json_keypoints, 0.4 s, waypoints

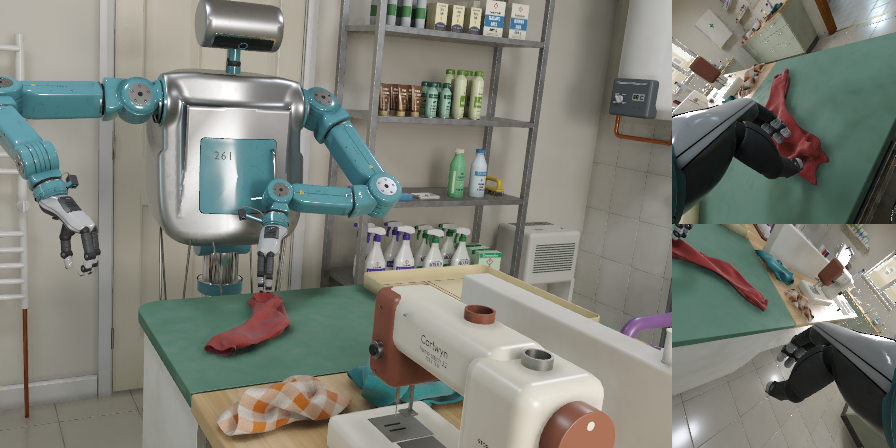R 407 -414 1002, 0 0 -100, 84 53 0, 35, tips 15 22 124, 21 72 126, 4 72 126. L 328 9 911, 5 -2 -100, -92 38 -5, 39, tips 15 -20 124, 21 -74 126, 4 -74 126. Base. Camera 1829 -558 1417, -88 43 -21, 43 90 7
{"right": {"points": [406.9, -413.2, 1121.9, 383.3, -428.5, 1001.9, 430.1, -398.8, 1001.8], "thumb": [15.0, 21.5, 124.4], "index": [21.4, 71.7, 125.5], "middle": [3.9, 72.3, 125.5]}, "left": {"points": [322.5, 11.1, 1030.9, 301.2, 19.9, 909.6, 355.2, -2.6, 912.6], "thumb": [15.2, -20.1, 124.4], "index": [20.9, -73.6, 125.5], "middle": [4.4, -73.7, 125.6]}, "base": [0.0, 0.0, 0.000]}

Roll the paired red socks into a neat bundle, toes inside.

{"right": {"points": [407.4, -413.6, 1122.5, 383.5, -428.4, 1002.6, 430.6, -399.3, 1002.4], "thumb": [14.9, 21.1, 124.6], "index": [21.3, 72.3, 125.5], "middle": [3.8, 72.2, 125.0]}, "left": {"points": [318.5, 11.2, 1048.6, 300.1, 16.0, 926.6, 356.2, 1.2, 931.5], "thumb": [15.1, -20.2, 124.4], "index": [20.9, -74.2, 125.8]}, "base": [0.0, -0.4, 0.000]}
